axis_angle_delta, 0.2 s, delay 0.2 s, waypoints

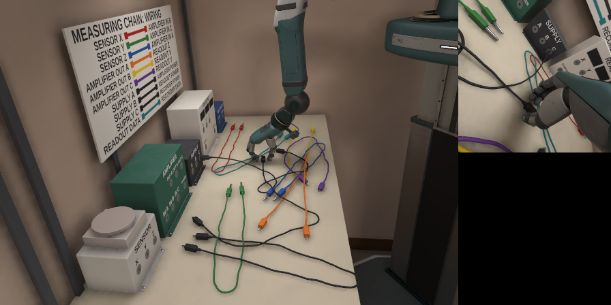R 387 -333 17, -10 -18 -98, 86 -51 1, 28, tips 15 26 124, 23 69 125, 5 68 125. Base. Camera 843 630 567, -30 -85 -44, -92 37 -9

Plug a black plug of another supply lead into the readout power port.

position: -0.1 -0.4 -0.2; rotation: -0.62 0.66 0.43 0.7; gripper: 1.6; thumb: 0.0 0.7 0.0; index: 0.2 -0.4 0.0; middle: 0.1 -0.7 0.0
